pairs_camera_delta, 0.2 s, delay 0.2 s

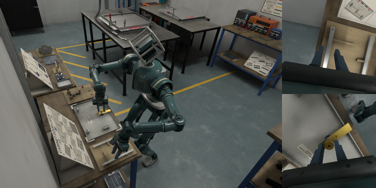R -306 123 1437, -6 78 62, 99 -3 14, 30. L -156 365 1124, -40 84 38, -53 -55 64, 31. Base. Camera 1055, 5 -79 -62

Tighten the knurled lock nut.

R: position x=+0 y=+0 z=+0 rotation rx=+0.0 ry=+0.4 rz=+0.3 grip=-30 | base forward=+0 left=+0 turn_left=+0.0
